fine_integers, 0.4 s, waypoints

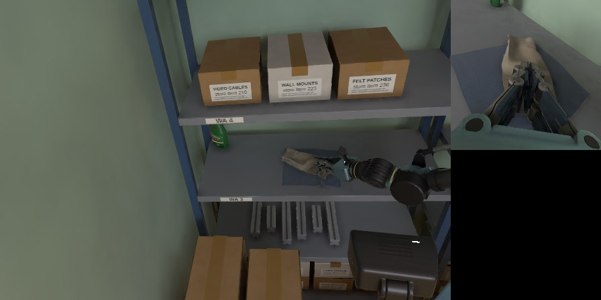R 153 708 39, 0 92 -39, 100 0 0, 2. Camera -683 70 958, 43 66 -62, 77 -62 -12
15276,70824,3889,-15003,-14942,-9913,241

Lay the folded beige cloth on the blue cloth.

15317,71040,3340,-15092,-15004,-9815,1353
